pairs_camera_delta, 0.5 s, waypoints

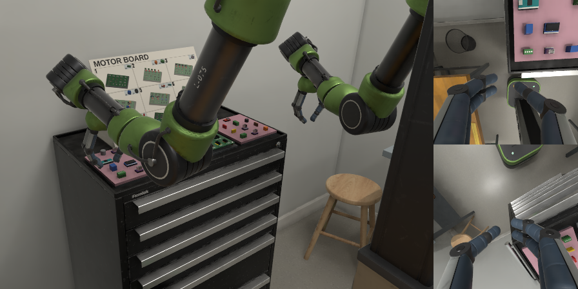R 297 -89 1330, -2 91 41, -97 8 -23, 18, tips 0 -18 145, 12 17 147, -12 17 147. L -277 35 1035, -7 89 46, 86 -18 48, 28, tips 0 23 145, 12 -22 147, -12 -22 147. Base. Camera 593, 3 -90 -43

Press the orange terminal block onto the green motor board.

R: position x=-60 y=+30 z=-54 rotation rx=+1.1 ry=-13.7 rz=-5.4 grip=+1 thumb thumb_x=+0 thumb_y=+0 thumb_z=+0 index index_x=+0 index_y=+0 index_z=+0 middle middle_x=+0 middle_y=+0 middle_z=+0 | L: rotation rx=+0.6 ry=+0.1 rz=-0.1 grip=-1 thumb thumb_x=+0 thumb_y=+0 thumb_z=+0 index index_x=+0 index_y=+0 index_z=+0 middle middle_x=+0 middle_y=+0 middle_z=+0
